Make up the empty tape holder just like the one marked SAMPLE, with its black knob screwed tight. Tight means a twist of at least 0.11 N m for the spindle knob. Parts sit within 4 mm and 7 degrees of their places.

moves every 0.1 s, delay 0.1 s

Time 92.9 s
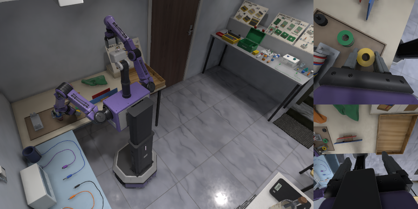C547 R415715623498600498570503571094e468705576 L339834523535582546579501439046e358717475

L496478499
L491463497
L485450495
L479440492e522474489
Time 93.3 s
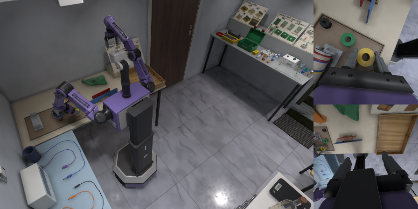C547 R415715623498600498570503571094e468705576 L337825523534582547579501439046e362712473

L473436489
L468435485
L465437483
L462439481
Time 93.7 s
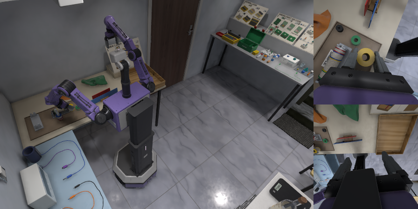C547 R415715623498600498570503571094e468704576 L328806519534582547579501439046e367706469

L459444481
L455449481
L454463481
L454481481
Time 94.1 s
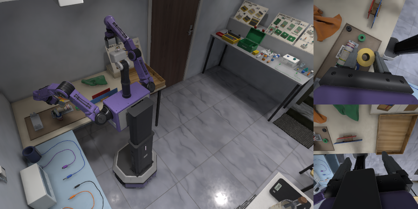C547 R415714623498600498570503571094e469704576 L315790514535582546579501439046e365706464

L460499483
L470512488
L482516493
L492514496
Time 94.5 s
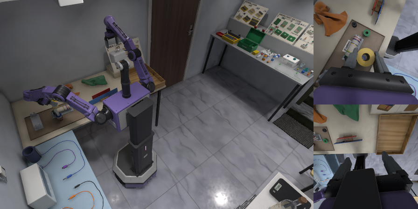C547 R414714623498600498570503571094e469704576 L304791510535581546579501439046e358713462

L497510498
hold
hold
hold
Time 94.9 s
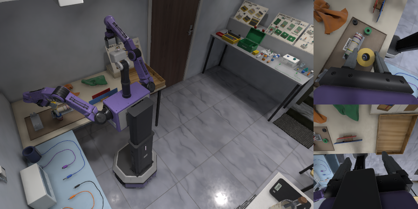C547 R415714623498600498570503571094e469704576 L304793509535582546579501439046e357714462

hold
hold
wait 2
L501504500
L501508500e500502506
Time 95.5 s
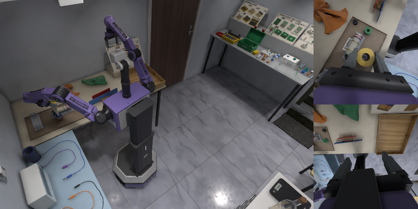C547 R415715623498600498570503571094e469704576 L304793509535582546579501439046e357714463

L501513500
L501516500
L500518501
L500519500
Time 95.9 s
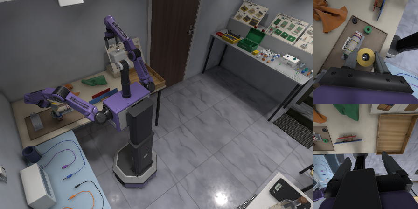C547 R415715623498600498570503571094e468705576 L304798509535582546579501439046e356716464

L499522500
L499525499
L499532499
L500538500
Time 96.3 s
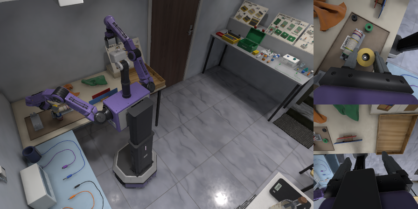C547 R415715623498600498570503571094e468705576 L304805509535581546579501439046e354719465

L500537500
L500532501
L500523500
L500515500
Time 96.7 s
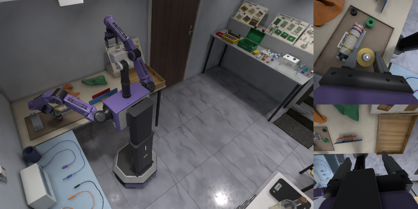C547 R414715623498600498570503571094e468705576 L303816509535581546579501439046e351724467

hold
L500504500499500501514
L500501500499500500511
hold
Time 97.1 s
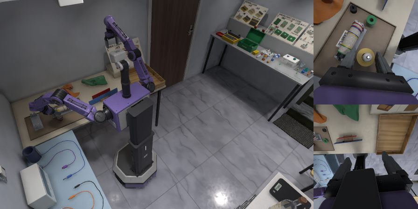C547 R415714623498600498570503571094e468705576 L303818510534582546579501439059e351725467

L500500500500500500500
L500499499
L498494497
L496486495
L493472491500499500500
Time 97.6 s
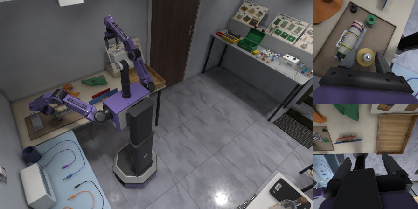C547 R415715623498600498570503571094e468705576 L303817509534582546579501439057e351724466

L491462489500497500500
L496460493500494500500
L504467502500490500500
L516485518500486500500e521475507
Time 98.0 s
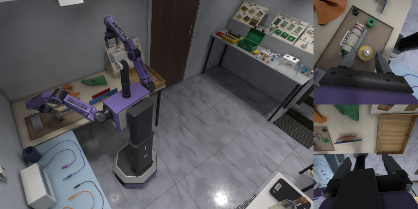C547 R415715623498600498570503571094e468705576 L301807507532582547581501442057e354719463

L526503533500483500500
L533517544500481500500
L537524550500480500500
L539528552500479500500
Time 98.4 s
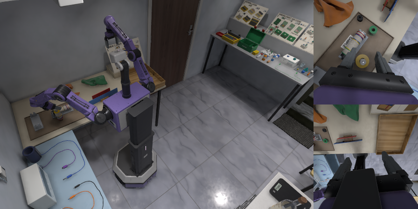C547 R415715623498600498570503571094e468705576 L308807516524582552590501457057e361712468

L540530552500479500500
L540530551500479500500e517493527
L539531548500480500500
L536531542499483500500
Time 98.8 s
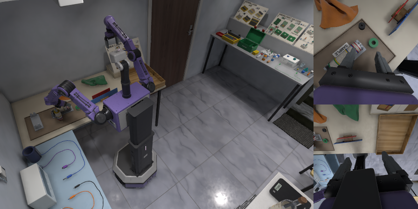C547 R415715623498600498570503571094e468705576 L321816532512582557597501478057e366710476

L531532536499486500500
L523529527500489500500
L515525518500492500500
L509518510
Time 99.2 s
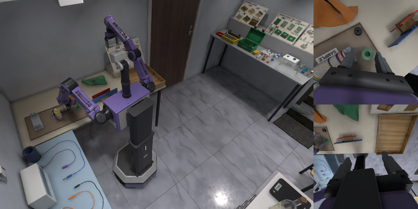C547 R415715623498600498570503571094e468705576 L330825543503582557600501493057e366712481

L505513505
L503507502
hold
hold
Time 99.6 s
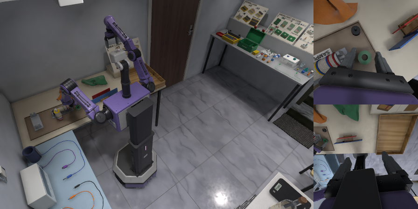C547 R415715623498600498570503571094e468705576 L332829545502582557600501495057e365713481

hold
L501505500
L501511499
L501518499
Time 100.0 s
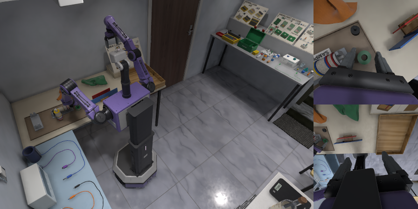C547 R415714623498600498570503571094e468705576 L332831545502582557600501495057e364714481

L500522499e487515501
L500524499
L501522500
L501518500
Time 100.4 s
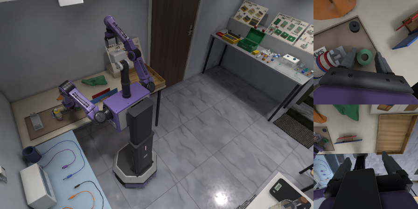C547 R415715623498600498570503571094e468705576 L332837545502582557600501495057e360719481

L501512500
L500507500
hold
L500501500
